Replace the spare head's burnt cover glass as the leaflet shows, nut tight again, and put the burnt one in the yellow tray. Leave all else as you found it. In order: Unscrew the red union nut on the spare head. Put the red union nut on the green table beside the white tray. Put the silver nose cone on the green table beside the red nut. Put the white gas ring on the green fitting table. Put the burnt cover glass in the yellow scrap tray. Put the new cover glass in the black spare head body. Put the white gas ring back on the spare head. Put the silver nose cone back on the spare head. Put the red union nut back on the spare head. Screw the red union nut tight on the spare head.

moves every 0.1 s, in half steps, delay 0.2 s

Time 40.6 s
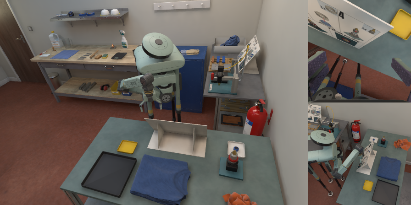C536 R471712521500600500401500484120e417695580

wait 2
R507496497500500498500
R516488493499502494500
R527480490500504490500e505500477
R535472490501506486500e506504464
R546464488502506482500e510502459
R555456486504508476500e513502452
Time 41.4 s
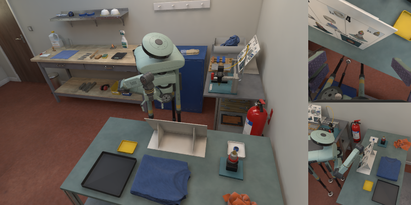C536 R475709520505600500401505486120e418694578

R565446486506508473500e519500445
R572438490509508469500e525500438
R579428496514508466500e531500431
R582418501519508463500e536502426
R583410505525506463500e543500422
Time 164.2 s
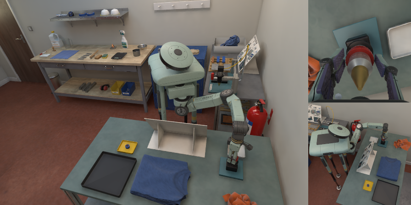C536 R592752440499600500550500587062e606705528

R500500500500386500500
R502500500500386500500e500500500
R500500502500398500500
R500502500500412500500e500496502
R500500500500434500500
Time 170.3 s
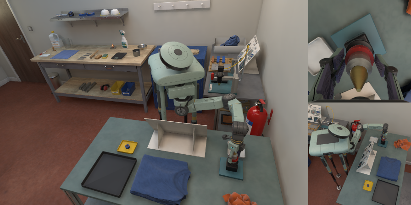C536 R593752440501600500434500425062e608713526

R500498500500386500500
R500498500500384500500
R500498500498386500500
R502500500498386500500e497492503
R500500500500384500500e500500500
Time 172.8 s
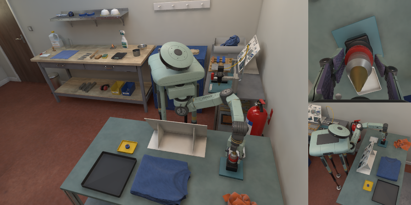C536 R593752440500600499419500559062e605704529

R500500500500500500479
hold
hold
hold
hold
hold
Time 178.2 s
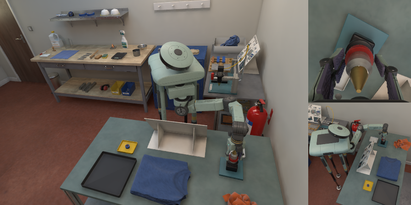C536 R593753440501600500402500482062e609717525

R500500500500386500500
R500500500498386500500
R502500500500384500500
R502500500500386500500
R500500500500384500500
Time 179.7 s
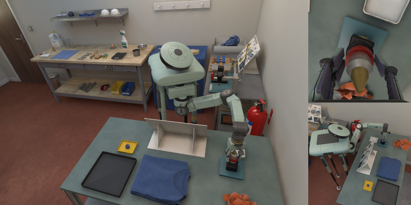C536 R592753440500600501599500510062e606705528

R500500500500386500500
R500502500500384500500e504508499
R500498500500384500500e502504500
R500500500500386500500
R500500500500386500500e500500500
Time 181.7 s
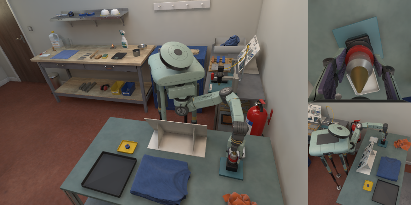C536 R593753440500600499418501557055e604702529

R500500500500528500500
R500500502500560500500
R500500502500588500500
R500500502500606500500
R500500502500614500500
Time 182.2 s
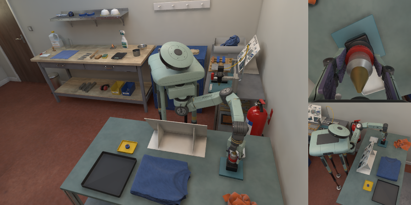C536 R593753440500600499432501573054e605703529

R500500502502616500500
R498500501500618500500
R498500501500618500500
R498500501500614500500
R498500501500616500500
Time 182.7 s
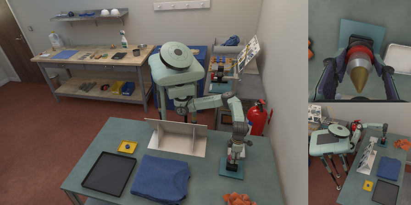C536 R592753440499600500525501597054e608710528

R498500501500618500500
R498502501500614500500
R498502501500616500500e500502500
R498502501500618500500
R498500501500616498500
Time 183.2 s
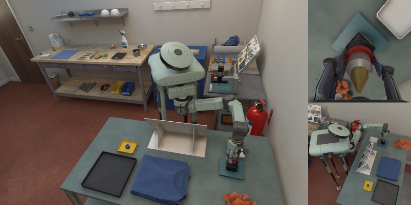C536 R592753440499600500596501529054e609715526

R498500501500616498500e498494500
R498500501500616498500
R500500502500618498500
R500500500500616498500e498494500
R498500500500614500500e497486503
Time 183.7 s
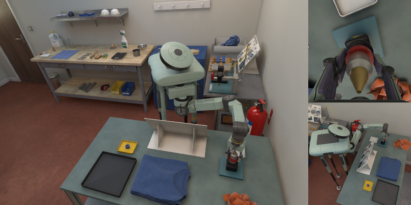C536 R592753440500600500573500431054e609715526

R500500500500618500500
R500500502500616500500
R500500502500614500500e499496504
R500500502500616500500
R500500502500614500500
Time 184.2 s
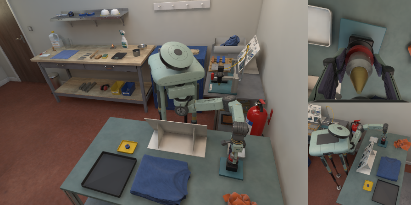C536 R593753440501600500477500403054e609716525

R500500502500616500500e502504500
R500500502500610500500e499488506
R500500502500598500500
R500500502500566500500
R500500502500528500500
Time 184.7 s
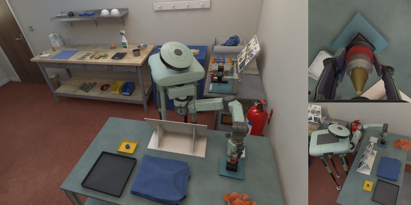C536 R593753440501600500405500469054e609715526

hold
hold
R500500502500498500514
R500500502500498500508
hold
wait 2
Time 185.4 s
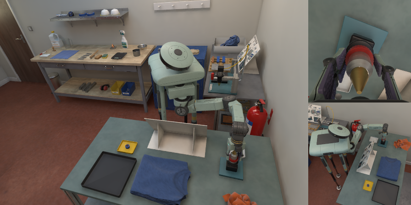C536 R593753440501600499400501499054e609716526

R500500500
R500500498500498500500
R500500500500478500500
R500500500500452500500
R500500500500424500500
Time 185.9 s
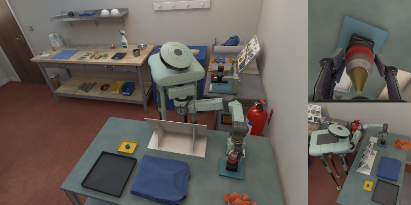C536 R593753440500600499400500497062e609716526

R500500500500404500500
R500498500500392500500e493472511
R500498500500392500500
R500500498500392500500
R500500500500390500500
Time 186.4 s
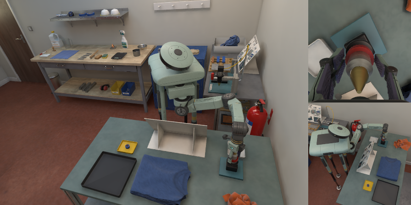C536 R593753440501600500431501428062e608712527

R500500500498392500500
R500498500498392500500
R500500500500392500500e498496501
R500500500500390502500
R500502500500390500500e500500500
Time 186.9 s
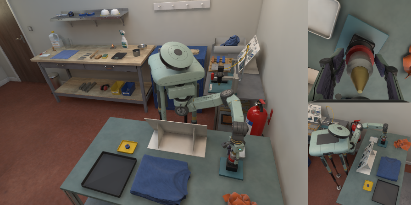C536 R593753440501600500521500402062e606706528

R500500500500392500500e502504499
R498500500500392500500
R500500500500390500500e502502500
R500498500500390500500e502504500
R500500500500392500500
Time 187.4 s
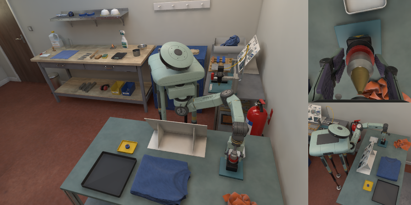C536 R592753440500600501593500464062e606706528

R500500500500402500500e500502500
R500500500500414500500e504510499
R502502500500436500500
R502502500500456500500
R500500500500476500500
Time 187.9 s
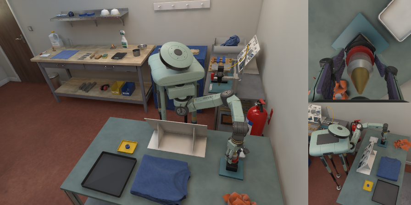C536 R592753440499600500588501548062e606706528

hold
hold
R500500500500500500479
hold
hold
hold
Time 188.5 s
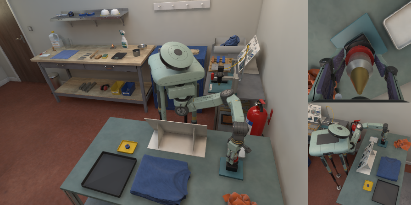C536 R592753440499600500579500561062e606705528

hold
hold
R500500500500502500500
R500500500500520500500
R498500500500546500500
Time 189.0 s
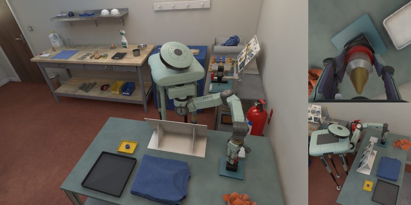C536 R592753440499600500579500561054e606705528

R498500500500572500500
R498500500500594500500
R498500500500604500500
R498500500500606500500
R498500501500602500500
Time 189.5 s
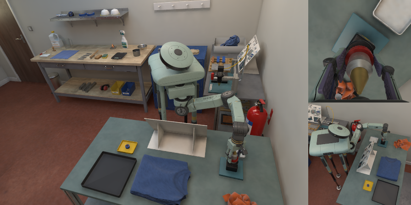C536 R592753440500600501598500518054e607709528

R498500501500606500500
R498500501500608500500
R498500501500606500500
R498500501500606500500e502508499
R498500501500606500500e499494504
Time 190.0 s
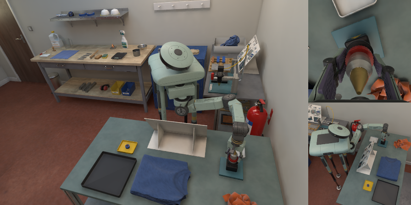C536 R593753440500600501572500431054e609714526

R498500501500606500500
R498500501500604500500
R498500501500604500500e502504500
R498500501500604500500e499490506
R498502501500606500500
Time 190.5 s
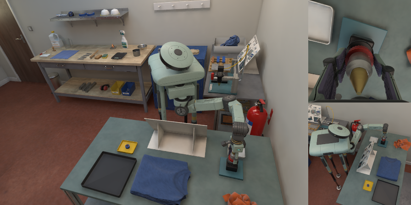C536 R593753440501600500486500401054e609716525

R498502501500604500500
R498502501500594500500
R498502501500586500500
R500500500500566500500e499494498
R499500498500546500500e495478505
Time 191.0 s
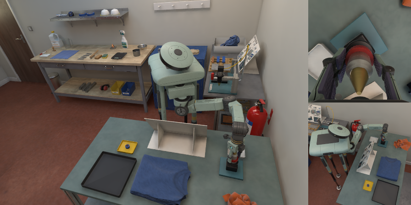C536 R593753440501600499414500450055e609717525

R498500501500526500500
R500500502500514500500
hold
hold
R498500500500502500518
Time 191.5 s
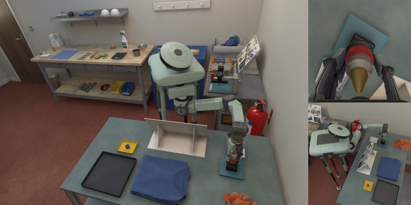C536 R593753440500600499402500482054e609715526

hold
hold
hold
R502498500500500500530
R502482500
